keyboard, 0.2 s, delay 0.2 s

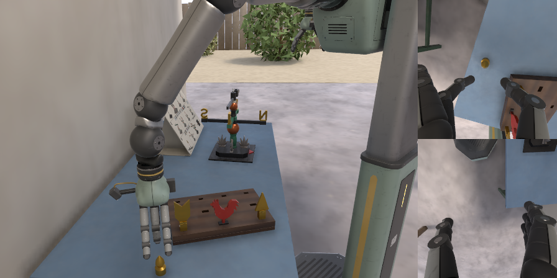R 487 156 1609, 0 100 0, -99 0 16, 126, tips 0 -75 145, 23 74 147, 0 74 147, -23 74 147. L -139 485 638, 1 100 -4, -18 4 98, 48, tips 0 34 145, 23 -103 129, 0 -31 147, -23 -103 129. Base. Camera 609, -1 36 93, 100 2 0

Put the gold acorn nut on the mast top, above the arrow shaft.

L> d1 f15 x1
